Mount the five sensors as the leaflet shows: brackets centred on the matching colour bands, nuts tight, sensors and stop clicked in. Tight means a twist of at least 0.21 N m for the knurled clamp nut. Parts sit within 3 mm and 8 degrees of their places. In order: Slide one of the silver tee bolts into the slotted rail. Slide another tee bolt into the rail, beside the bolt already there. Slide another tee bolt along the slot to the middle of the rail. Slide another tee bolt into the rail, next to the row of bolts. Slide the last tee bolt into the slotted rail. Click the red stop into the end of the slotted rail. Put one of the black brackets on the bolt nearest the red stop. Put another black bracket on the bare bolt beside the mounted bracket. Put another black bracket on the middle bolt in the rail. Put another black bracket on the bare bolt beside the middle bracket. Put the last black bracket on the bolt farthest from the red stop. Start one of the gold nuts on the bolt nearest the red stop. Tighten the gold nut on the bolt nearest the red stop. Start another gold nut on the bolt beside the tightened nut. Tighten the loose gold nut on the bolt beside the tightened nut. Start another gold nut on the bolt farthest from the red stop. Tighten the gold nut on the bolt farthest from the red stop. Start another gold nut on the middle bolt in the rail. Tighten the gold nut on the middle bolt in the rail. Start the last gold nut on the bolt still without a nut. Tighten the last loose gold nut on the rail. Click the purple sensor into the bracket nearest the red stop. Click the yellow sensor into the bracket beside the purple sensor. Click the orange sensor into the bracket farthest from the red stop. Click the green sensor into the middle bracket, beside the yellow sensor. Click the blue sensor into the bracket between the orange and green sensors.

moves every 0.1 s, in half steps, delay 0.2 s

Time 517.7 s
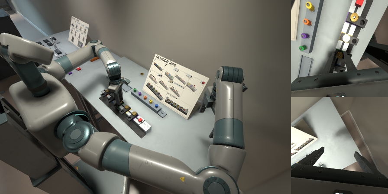C546 R565643346500600500507500400128e538608272 L450685420500600500491500400035e406623492

L497498499500366500500
L497498499500366500500
L497498499500366500500
L497498499500396500500e497496504
L498498501499440498500
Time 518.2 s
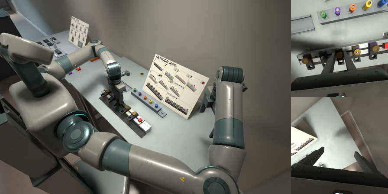C546 R565643346500600500507500400128e538608272 L450685420500600500581500442035e406623491

hold
hold
L497500499
L497500499500502500477
L497498499500530500500
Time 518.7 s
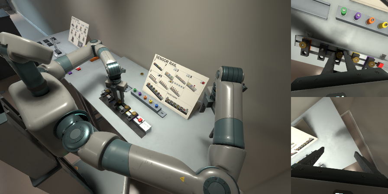C546 R565643346500600500507500400128e538607272 L450685420500600500594500465035e406623492

L497498499500574500500
L497498499500610500500
L497498499500628500500
L497498499500632500500
L497498499500634500500
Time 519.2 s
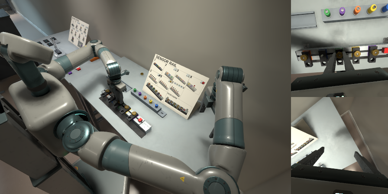C546 R565643346500600500507500400128e538607272 L450685420500600500560500420027e406623492

L497498499500632500500
L496498500500632500500
L496498502500632500500
L496498502500634500500
L498498501500634500500
